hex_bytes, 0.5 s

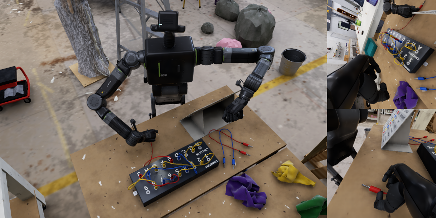R -131 1332 889, -13 87 48, 97 0 26, 17, tips 17 25 107, 17 70 108, 6 43 75, -10 40 67, -22 39 60. L 339 1031 757, 14 91 -40, 95 0 33, 17, tips 17 -25 106, 17 -69 107, 7 -43 75, -10 -41 66, -22 -39 60. Base. Camera 1365, -2 77 64, 100 3 0

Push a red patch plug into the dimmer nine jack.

7968119B67F380381AD32800800800800800800800800800800800800800800800800800800800800800D2D800800800800800800800800800800800800800800800800800800
